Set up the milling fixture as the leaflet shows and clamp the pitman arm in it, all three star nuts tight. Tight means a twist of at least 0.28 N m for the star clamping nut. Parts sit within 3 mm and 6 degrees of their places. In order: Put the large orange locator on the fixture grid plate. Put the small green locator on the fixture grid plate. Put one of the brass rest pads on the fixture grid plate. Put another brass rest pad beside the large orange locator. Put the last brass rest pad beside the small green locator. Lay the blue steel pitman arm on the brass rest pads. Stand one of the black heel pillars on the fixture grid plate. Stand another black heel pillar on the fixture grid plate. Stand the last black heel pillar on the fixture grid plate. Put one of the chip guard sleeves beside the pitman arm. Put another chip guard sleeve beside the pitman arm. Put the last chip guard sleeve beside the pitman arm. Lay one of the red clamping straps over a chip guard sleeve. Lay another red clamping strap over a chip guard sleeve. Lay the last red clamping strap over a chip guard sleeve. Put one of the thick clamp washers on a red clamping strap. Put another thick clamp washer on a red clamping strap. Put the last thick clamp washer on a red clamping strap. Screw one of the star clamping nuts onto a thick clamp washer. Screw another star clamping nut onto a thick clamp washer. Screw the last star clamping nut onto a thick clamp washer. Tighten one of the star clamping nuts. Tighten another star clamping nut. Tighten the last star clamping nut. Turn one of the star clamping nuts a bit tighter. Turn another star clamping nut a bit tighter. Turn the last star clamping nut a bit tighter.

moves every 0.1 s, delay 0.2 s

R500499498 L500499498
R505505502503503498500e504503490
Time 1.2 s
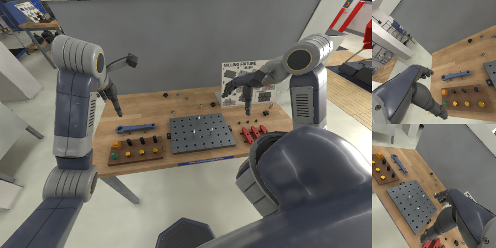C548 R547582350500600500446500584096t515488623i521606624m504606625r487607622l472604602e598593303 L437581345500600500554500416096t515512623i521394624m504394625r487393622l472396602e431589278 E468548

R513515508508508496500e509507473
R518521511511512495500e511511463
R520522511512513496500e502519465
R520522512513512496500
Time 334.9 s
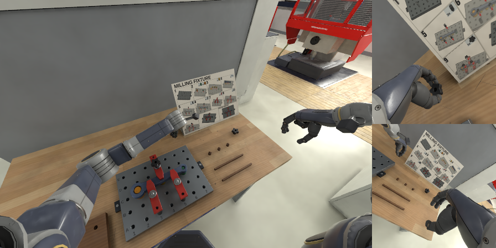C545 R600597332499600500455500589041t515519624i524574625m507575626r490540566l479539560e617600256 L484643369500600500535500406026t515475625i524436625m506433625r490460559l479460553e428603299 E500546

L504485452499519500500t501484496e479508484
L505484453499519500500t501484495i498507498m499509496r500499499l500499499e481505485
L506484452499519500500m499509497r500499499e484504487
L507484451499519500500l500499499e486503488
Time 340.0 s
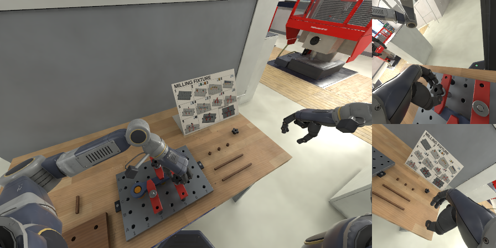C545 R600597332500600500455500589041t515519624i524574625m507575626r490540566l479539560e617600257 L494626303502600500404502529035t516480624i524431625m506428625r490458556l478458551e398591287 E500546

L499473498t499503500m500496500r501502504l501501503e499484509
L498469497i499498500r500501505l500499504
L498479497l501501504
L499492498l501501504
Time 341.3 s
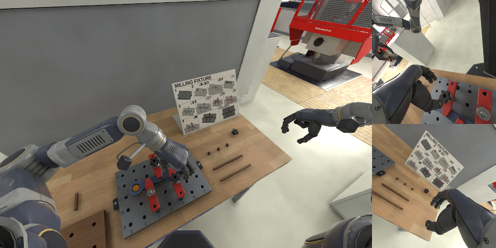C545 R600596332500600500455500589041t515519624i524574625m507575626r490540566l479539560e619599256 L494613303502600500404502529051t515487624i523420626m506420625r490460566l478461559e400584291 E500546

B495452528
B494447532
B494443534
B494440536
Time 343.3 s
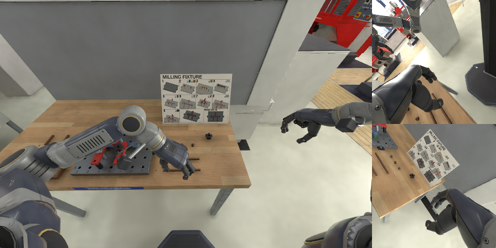C545 R599597332499600500455500589041t515519624i524574625m507575626r490540566l479539560e616599257 L493613303501600500404501529051t515487624i523420626m506420625r490460566l478461559e397584291 E500546

hold
hold
hold
hold
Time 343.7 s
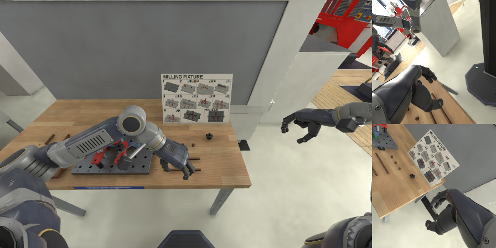C545 R600596332500600500455500589041t515519624i524574625m507575626r490540566l479539560e618599257 L494613303502600500404502529051t515487624i523420626m506420625r490460566l478461559e399584291 E500546

hold
hold
L504498508500493500500
L511498518500486500500
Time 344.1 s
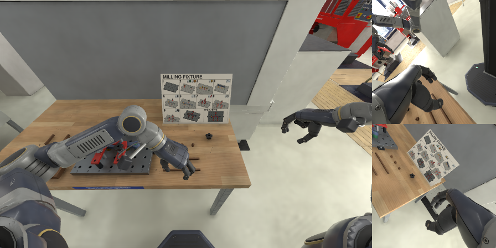C545 R600597332499600500455500589041t515519624i524574625m507575626r490540566l479539560e617599257 L493613303501600500404501529051t515487624i523420626m506420625r490460566l478461559e398584291 E500546

L514502524500483500500
L514506525500482500500
L514508526500482500500e507497508
L514509526500482500500
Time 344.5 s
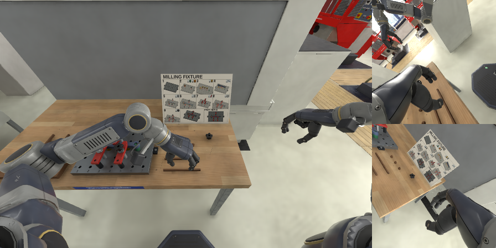C545 R600597332500600500455500589041t515519624i524574625m507575626r490540566l479539560e617599257 L499614313501600499400501505051t515487624i523420626m506420625r490460566l478461559e401583294 E500546

L514510526501482500500
L515510526501481500500
L515510526501481500500
L514510525501482500500
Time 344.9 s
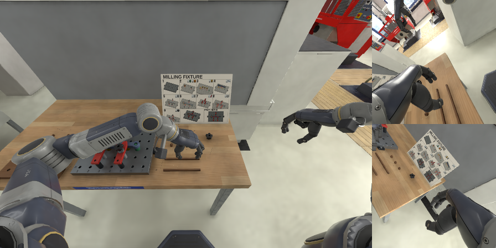C545 R600597332500600500455500589041t515519624i524574625m507575626r490540566l479539560e617599257 L506619325501600499403501478051t515487624i523420626m506420625r490460566l478461559e407583299 E500546

L513510525500482500500e515500510
L514510525500482500500e517499511
L515509525501481500500e520500511
L515508525501481500500e522501511
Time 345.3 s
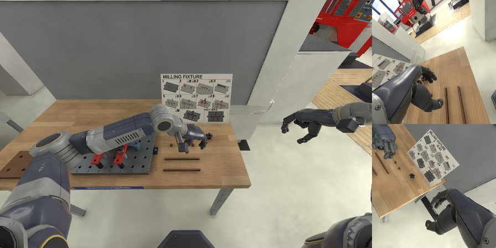C545 R600597332500600500455500589041t515519624i524574625m507575626r490540566l479539560e617599257 L512623337501600499412500452051t515487624i523420626m506420625r490460566l478461559e414582304 E500546

L515509525501482500500e524502510
L515510524501482500500e525503509
L514511523501481500500e526501509
L514511524500481500500
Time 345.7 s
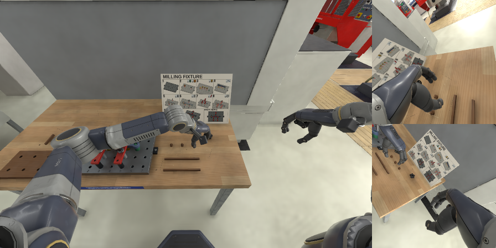C545 R600597332500600500455500589041t515519624i524574625m507575626r490540566l479539560e617599256 L519628348500600500429500429051t515487624i523420626m506420625r490460566l478461559e424583308 E500546

L514510525500482500500
L514510525501482500500
L514510525501482500500
L514509524501482500500
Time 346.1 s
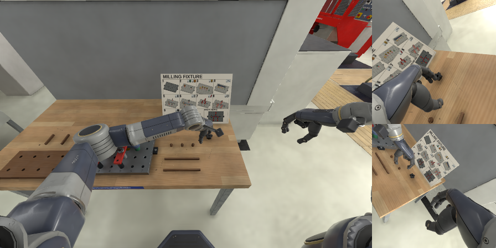C545 R600596332500600500455500589041t515519624i524574625m507575626r490540566l479539560e617599256 L525633360500600499452500412051t515487624i523420626m506420625r490460566l478461559e437584312 E500546

L514509524501481500500
L513510524501482500500
L510515519501485500500e534498499
L507518513501489500500
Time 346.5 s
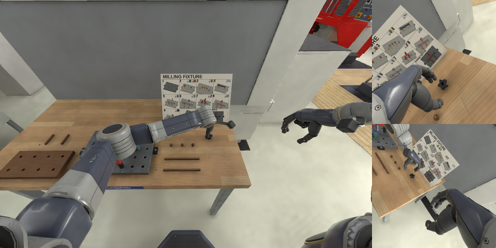C545 R600596332500600500455500589041t515519624i524574625m507575626r490540566l479539560e617599256 L531637371500600500478500402051t515487624i523420626m506420625r490460566l478461559e452584313 E500546

L503512506500494500500
hold
hold
hold
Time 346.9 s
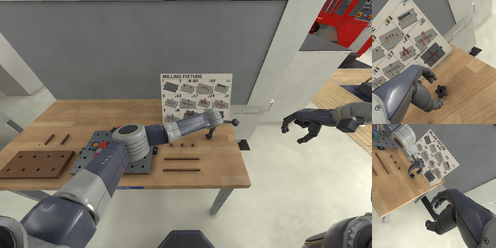C545 R600596332500600500455500589041t515519624i524574625m507575626r490540566l479539560e617599256 L533643375500600499488499401051t515487624i523420626m506420625r490460566l478461559e460584312 E500546

hold
hold
L498506499501501500500
L497511499501502499500
L497513499
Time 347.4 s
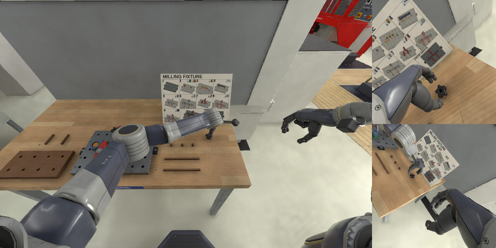C545 R600596332500600500455500589041t515519624i524574625m507575626r490540566l479539560e617599256 L533643375500600500488500401051t515487624i523420626m506420625r490460566l478461559e459584312 E500546

L498511499
L499510499
L499508500
hold
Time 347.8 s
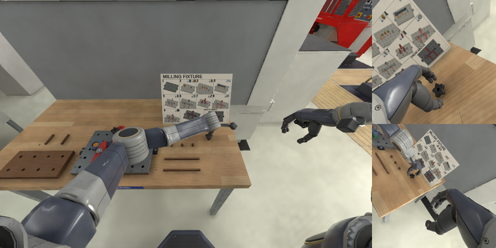C545 R600596332500600500455500589041t515519624i524574625m507575626r490540566l479539560e617599256 L533648375500600500487500401051t515487624i523420626m506420625r490460566l478461559e459587311 E500546

hold
hold
hold
hold
hold
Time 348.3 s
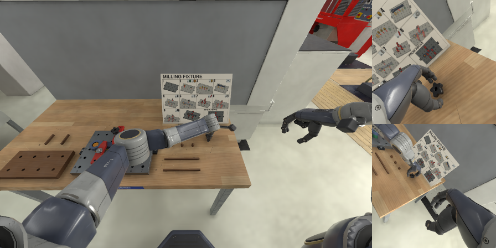C545 R600596332500600500455500589041t515519624i524574625m507575626r490540566l479539560e617599256 L533650375500600500487500401051t515487624i523420626m506420625r490460566l478461559e459587311 E500546

L499498499
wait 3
Lt500495500i500505500m500505500
hold
Lt500495500i500505500m500505500
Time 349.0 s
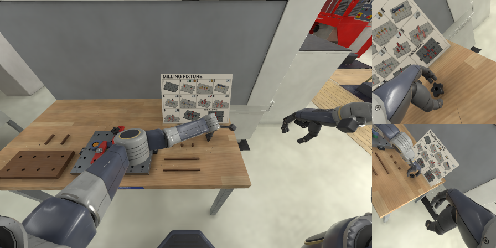C545 R600596332500600500455500589041t515519624i524574625m507575626r490540566l479539560e617599256 L533650375500600500487500401050t515486624i523421626m506421625r490460566l478461559e459587311 E500546

Lt500496500i500506500m500505500
Lt500496500i500506500m500505500
Lt500496500i500506500m500505500
Lt500496500i500506500m500505500
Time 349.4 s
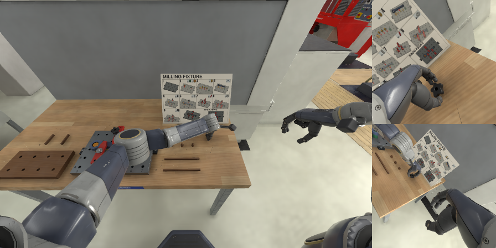C545 R600596332500600500455500589041t515519624i524574625m507575626r490540566l479539560e617599256 L533650375500600500487500401036t515480624i523429626m506428625r490460566l478461559e459587311 E500546

Lt500496500i500506500m500505500
Lt500500499i500501500m500505500
Lm500505500
Lm500505500
